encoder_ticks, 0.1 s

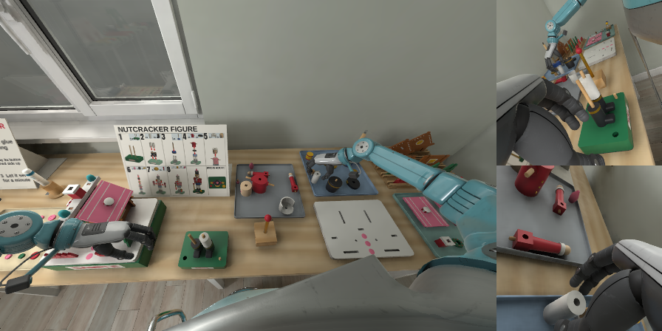R joints 28 61 -37 73 96 -47 -51, 468 -440 54, 0 0 -100, 80 61 0, 42, tips 15 18 124, 24 75 125, 7 76 125. L joints 48 72 -71 109 127 -52 -67, 316 224 141, -21 -29 -93, -19 95 -25, 43, tips 15 -18 124, 24 -76 126, 7 -76 126. Torso joints 419. Base. Head -16 48. Camera 111 -22 624, 64 -18 -74, -28 -96 0
2365,2746,1625,2884,3142,1516,1473,42,15,18,124,24,75,125,7,76,125,2589,2871,1244,3287,3490,1455,1280,43,15,-18,124,24,-76,126,7,-76,126,419,0,0,2048,1866,2595

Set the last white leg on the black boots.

2366,2745,1624,2882,3142,1519,1471,36,15,23,124,24,70,125,7,71,125,2589,2871,1244,3287,3491,1455,1280,43,15,-18,124,24,-76,126,7,-76,126,419,0,0,2048,1867,2595
